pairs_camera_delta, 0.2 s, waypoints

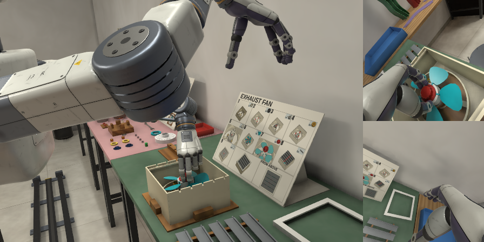R 160 -129 669, 8 95 29, 98 -13 14, 96, tips 15 -12 123, 21 106 124, 4 106 125, -13 107 122, -28 104 102. L 13 168 988, 8 95 30, -5 -30 95, 33, tips 15 -23 124, 24 -71 126, 6 -71 125, -10 -40 66, -22 -39 59. Base. Camera 1346, -8 -95 -29

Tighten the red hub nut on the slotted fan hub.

R: position x=+0 y=+1 z=+0 thumb thumb_x=+0 thumb_y=+0 thumb_z=+0 | L: position x=+0 y=-1 z=+0 rotation rx=-2.8 ry=-26.8 rz=-8.5 grip=-1 thumb thumb_x=-1 thumb_y=+1 thumb_z=+0 index index_x=+0 index_y=+0 index_z=+0 middle middle_x=+1 middle_y=-1 middle_z=+0 ring ring_x=+0 ring_y=+0 ring_z=+0 little little_x=+1 little_y=+0 little_z=-1 | base forward=+0 left=+0 turn_left=+0.0
